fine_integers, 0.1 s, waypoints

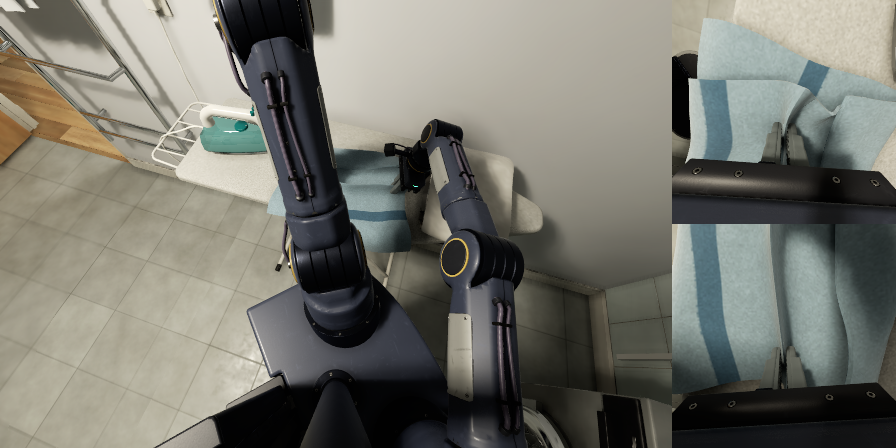R 361 378 910, -22 17 -96, 49 87 4, 6. L 152 520 912, -1 7 -100, 52 85 5, 6. Camera 1 59 1584, 20 39 -90, 89 -46 0
36072,37828,90980,-7301,-27857,-1573,589,15180,51968,91183,-8428,-29911,-1005,609

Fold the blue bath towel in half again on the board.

34940,39543,91380,-8645,-27710,-2921,0,15681,55092,91183,-9087,-29790,-1663,620
